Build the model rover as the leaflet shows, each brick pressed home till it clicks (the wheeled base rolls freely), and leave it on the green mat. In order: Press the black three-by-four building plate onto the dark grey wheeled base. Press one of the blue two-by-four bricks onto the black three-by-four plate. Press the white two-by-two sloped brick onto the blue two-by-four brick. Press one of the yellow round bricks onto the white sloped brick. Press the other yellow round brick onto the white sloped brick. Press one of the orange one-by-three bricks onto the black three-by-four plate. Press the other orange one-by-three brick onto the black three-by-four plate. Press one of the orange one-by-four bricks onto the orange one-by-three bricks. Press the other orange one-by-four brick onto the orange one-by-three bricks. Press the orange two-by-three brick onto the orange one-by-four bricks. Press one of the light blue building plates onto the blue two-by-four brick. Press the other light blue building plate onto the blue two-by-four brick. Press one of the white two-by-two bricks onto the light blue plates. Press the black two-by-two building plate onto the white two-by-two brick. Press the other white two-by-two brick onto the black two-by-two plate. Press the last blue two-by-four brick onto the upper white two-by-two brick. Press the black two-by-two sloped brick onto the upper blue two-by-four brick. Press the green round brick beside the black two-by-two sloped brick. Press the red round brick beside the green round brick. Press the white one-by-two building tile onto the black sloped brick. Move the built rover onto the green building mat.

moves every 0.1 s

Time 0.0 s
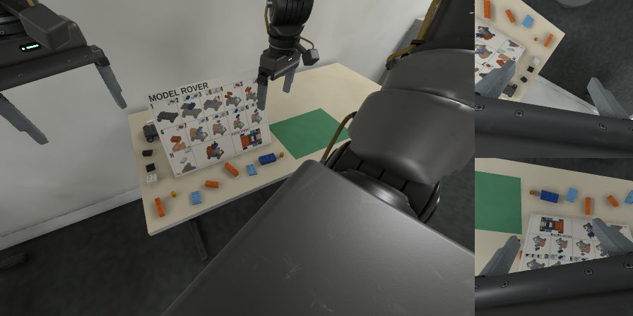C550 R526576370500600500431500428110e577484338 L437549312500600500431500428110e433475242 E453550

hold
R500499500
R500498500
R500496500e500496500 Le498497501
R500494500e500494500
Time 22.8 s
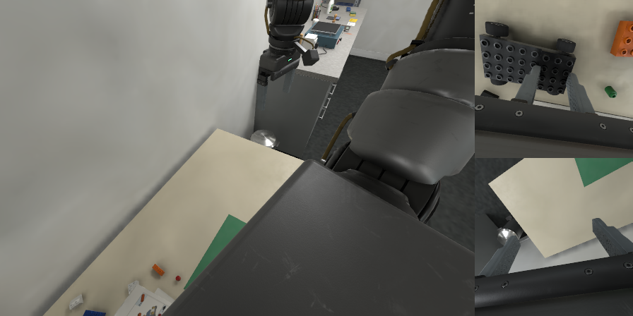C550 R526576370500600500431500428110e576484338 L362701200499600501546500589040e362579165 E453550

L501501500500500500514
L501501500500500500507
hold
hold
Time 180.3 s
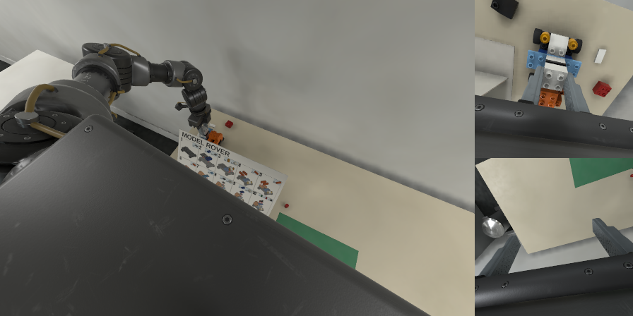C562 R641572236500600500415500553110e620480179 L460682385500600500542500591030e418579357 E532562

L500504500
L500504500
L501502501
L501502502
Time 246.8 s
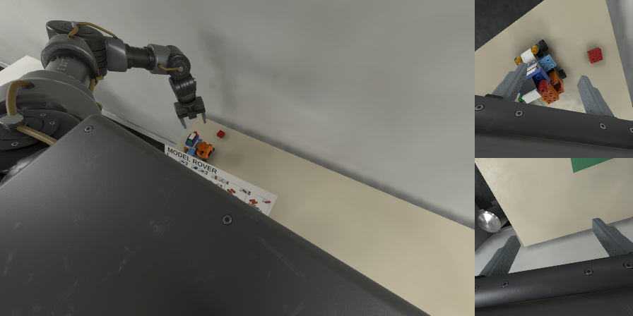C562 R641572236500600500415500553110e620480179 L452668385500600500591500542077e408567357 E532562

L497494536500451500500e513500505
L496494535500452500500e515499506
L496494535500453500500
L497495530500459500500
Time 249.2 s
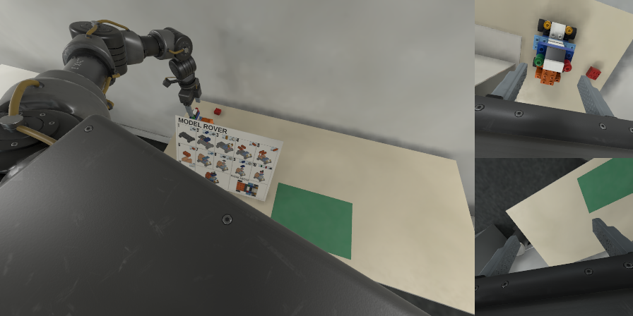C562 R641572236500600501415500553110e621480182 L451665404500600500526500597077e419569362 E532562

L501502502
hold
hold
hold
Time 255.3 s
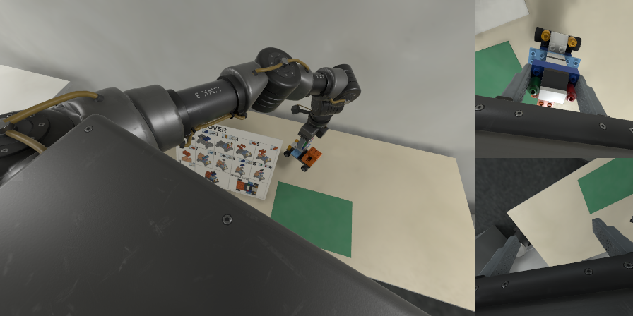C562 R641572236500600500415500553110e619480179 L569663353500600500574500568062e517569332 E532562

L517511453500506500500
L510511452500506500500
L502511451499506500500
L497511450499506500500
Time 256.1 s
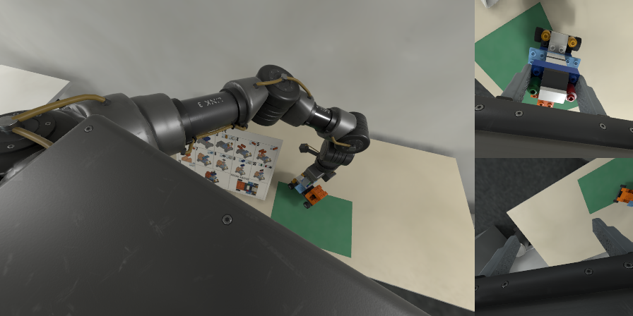C562 R641572236500600500415500553110e620480179 L569672316500600500584500555062e517576329 E532562

L479511464500505500500
L482512472499504500500
L489512484
L495511494
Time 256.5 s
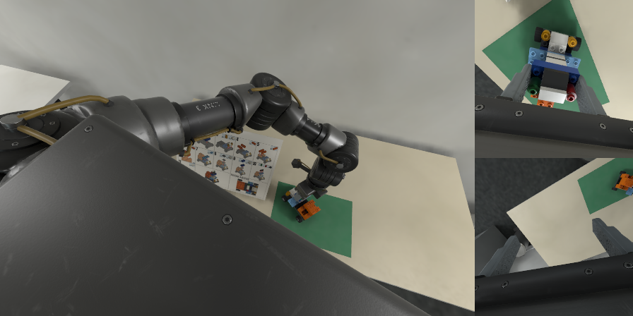C562 R641572236500600500415500553110e620480179 L563677305500600500587500550062e514581330 E532562

L499508500
L500505500
L500502499
hold
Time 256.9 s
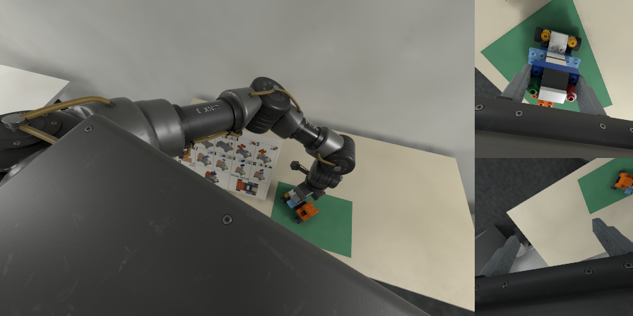C562 R641572236500600500415500553110e620480179 L562679304500600499587500550062e514583329 E532562

hold
hold
hold
hold
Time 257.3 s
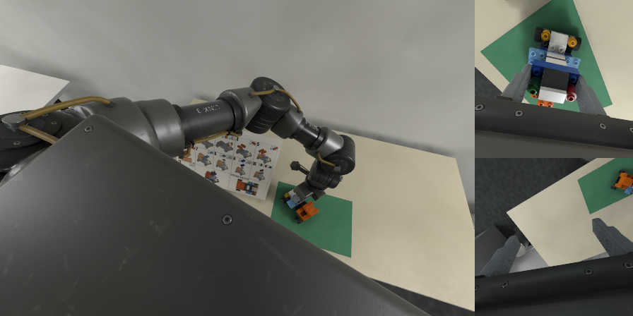C562 R641572236500600500415500553110e620480179 L562679304500600500587500550062e514583329 E532562

hold
L500501500501500500514
L500501500501500500513
hold
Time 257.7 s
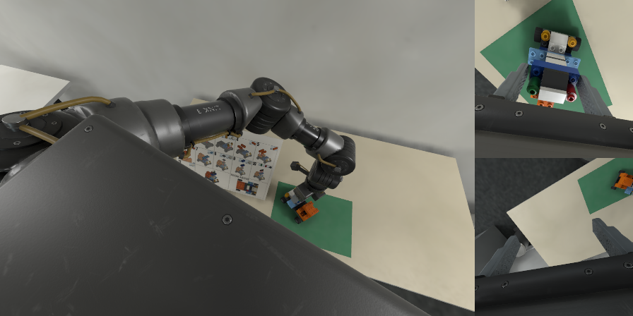C562 R641572236500600500415500553110e620480179 L562679304500600500587500550076e514583329 E532562

hold
L499496500
L498481501
L496464503500500500514
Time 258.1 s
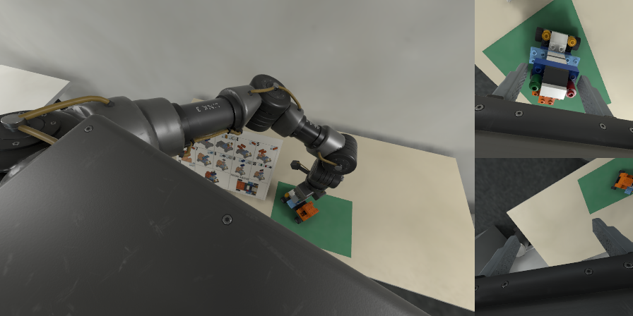C562 R641572236500600500415500553110e620480179 L562675304500600500587500550075e514582330 E532562

L486457510e492466526
L473461517e485460533
L463469523e478459536
L460476524e472468534
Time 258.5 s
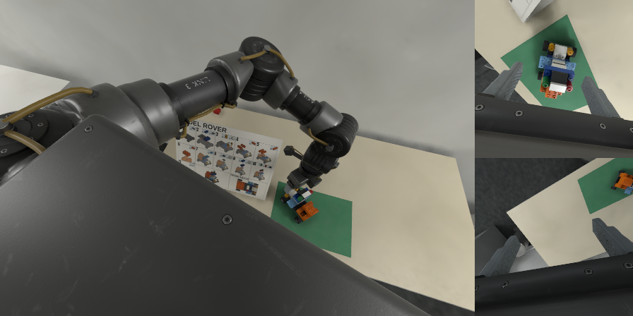C562 R641572236500600500415500553110e620480179 L552661311501600501587499550089e509568341 E532562

L465483521
L474488515
L486493508
hold
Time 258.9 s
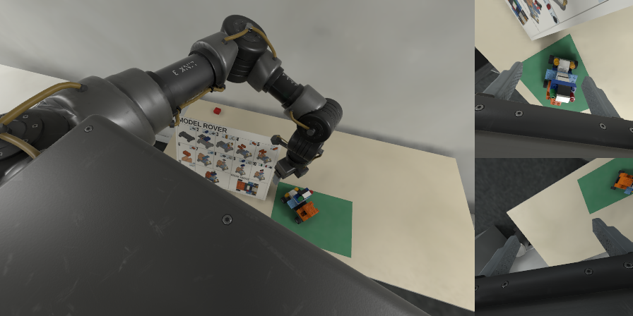C562 R641572236500600500415500553110e620480179 L543657316501600500587499550089e500562349 E532562

hold
hold
hold
hold
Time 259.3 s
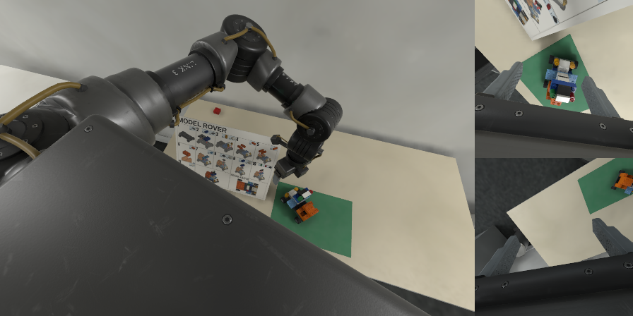C562 R641572236500600500415500553110e620480179 L543657316500600500587500550089e500562350 E532562

hold
hold
L500500500
hold
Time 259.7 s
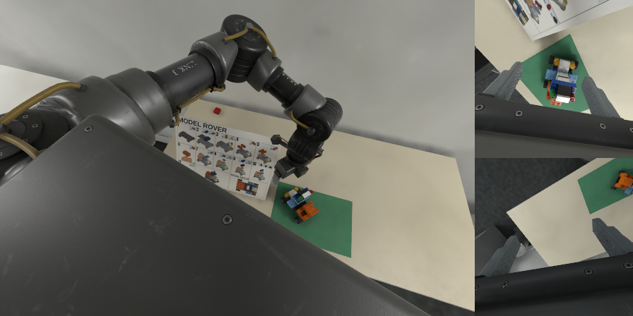C562 R641572236500600500415500553110e620480179 L543657316500600500587500550089e500562350 E532562

hold
hold
hold
hold
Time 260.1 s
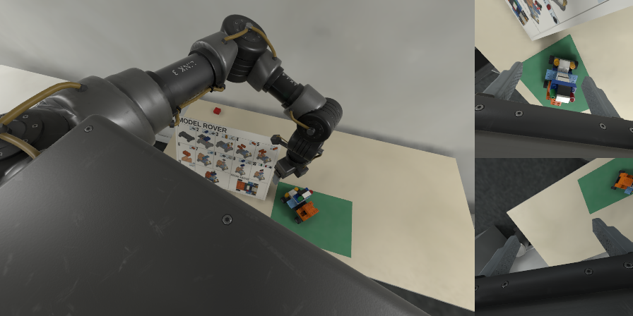C562 R641572236500600500415500553110e620480179 L543657316500600500587500550089e500562349 E532562

done
